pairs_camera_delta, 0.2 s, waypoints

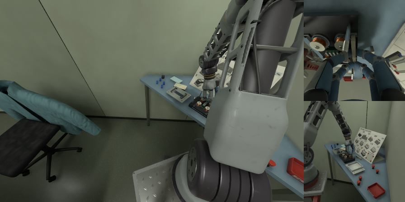R 385 -5 654, 30 87 39, 75 -47 47, 2, tips 18 -10 146, 18 9 146, -18 5 146, -18 -6 146. Base. Camera 527, 0 -69 -73

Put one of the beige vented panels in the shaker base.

position x=-1 y=-3 z=-3 rotation rx=+0.0 ry=+0.1 rz=+0.0 grip=-2 thumb thumb_x=+0 thumb_y=+8 thumb_z=-3 index index_x=+0 index_y=-12 index_z=-4 middle middle_x=+0 middle_y=-10 middle_z=-5 ring ring_x=+0 ring_y=+11 ring_z=-5
